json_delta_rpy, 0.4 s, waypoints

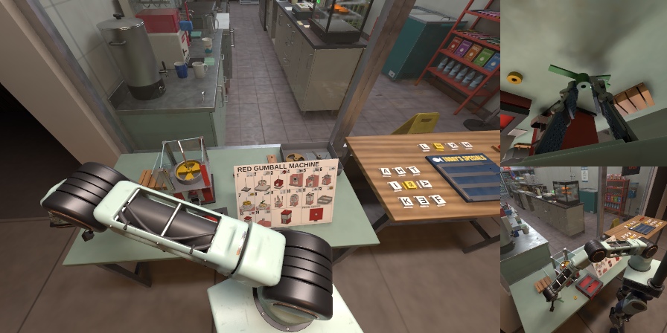R 521 389 76, 33 -31 -89, 69 72 0, 25. Base. Camera -8 104 823, 60 -26 -75, -40 -92 0

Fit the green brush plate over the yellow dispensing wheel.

{"arm": {"position": {"x": 2.5, "y": -16.3, "z": 59.1}, "rotation": {"roll": 0.2, "pitch": 9.3, "yaw": 17.8}, "grip": 0.00}, "base": {"forward": 0.1, "left": -0.1, "turn_left": 0.0}}
